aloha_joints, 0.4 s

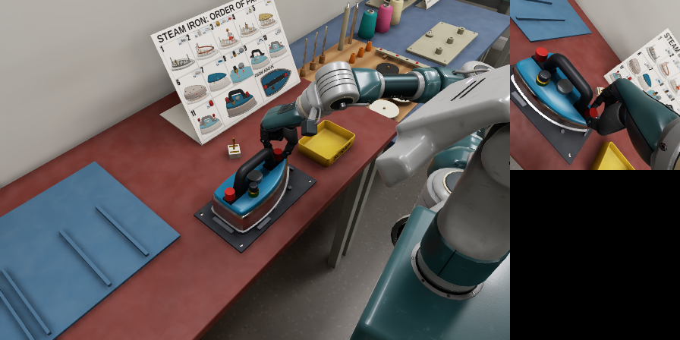R joints 90 86 -76 136 -104 73 -139, 421 -245 105, 1 -2 -100, 98 19 0, 7, tips 15 30 124, 16 60 125, 7 45 63, -10 43 55, -22 42 50. Torso joints 555. Base. Camera 113 308 707, 38 -57 -72, -83 -56 0
[1.579, 1.494, -1.321, 2.366, -1.822, 1.268, -2.424, 0.08, 0.015, 0.030, 0.124, 0.016, 0.060, 0.125, 0.007, 0.045, 0.063, -0.010, 0.043, 0.055, -0.022, 0.042, 0.050, 0.555, 0.000, 0.000, 0.000]

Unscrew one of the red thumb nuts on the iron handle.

[1.579, 1.494, -1.321, 2.365, -1.821, 1.268, -2.426, 0.15, 0.015, 0.025, 0.124, 0.016, 0.066, 0.125, 0.007, 0.045, 0.064, -0.010, 0.042, 0.056, -0.022, 0.042, 0.051, 0.555, 0.000, 0.000, 0.000]
